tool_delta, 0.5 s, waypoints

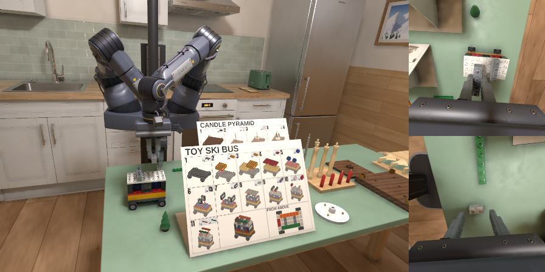R -170 486 981, -1 100 -1, 33 0 -94, 50. L -150 352 753, 0 100 1, -96 1 -28, 14. Base. Camera 1298, 2 34 94, 100 -6 0

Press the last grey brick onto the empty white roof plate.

R500500500 L500500533500500500486 B500500500
